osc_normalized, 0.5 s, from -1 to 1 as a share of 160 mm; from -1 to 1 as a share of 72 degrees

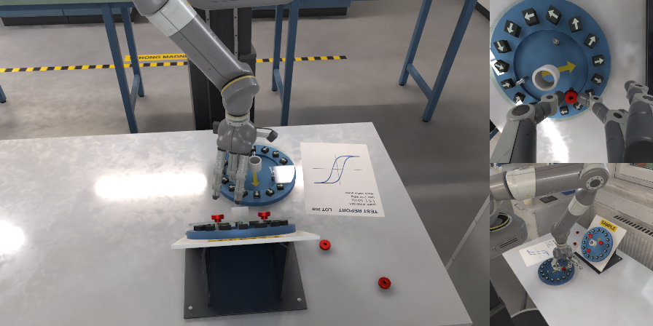R 363 -31 796, -1 0 -100, 89 -45 -1, 20, tips 0 -23 175, 30 102 173, 0 20 177, -30 102 173. Base. Camera 1176 -184 1600, -71 15 -69, 20 98 1

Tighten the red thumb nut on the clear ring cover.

[0.000, 0.000, 0.000, 0.000, 0.000, 0.000, 0.64, 0.000, -0.110, 0.034, 0.000, -0.006, 0.006, 0.000, 0.141, 0.047, 0.000, 0.001, -0.001, 0.000, 0.000, 0.000]
